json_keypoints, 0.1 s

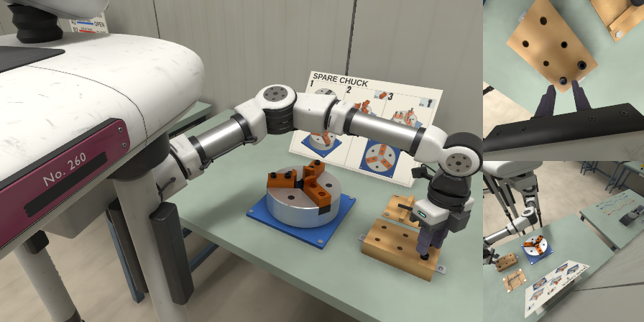R 459 -573 929, 0 0 -100, 70 -71 0, 32. Base. Camera -150 -406 1463, 79 33 -52, 36 -93 -4
{"arm": {"points": [459.5, -573.1, 1048.6, 440.9, -554.8, 928.6, 477.2, -591.7, 928.5]}, "base": [0.0, 0.0, 0.000]}

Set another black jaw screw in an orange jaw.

{"arm": {"points": [460.1, -572.3, 1045.0, 441.5, -554.0, 925.1, 477.8, -590.9, 925.0]}, "base": [0.1, 0.1, 0.000]}
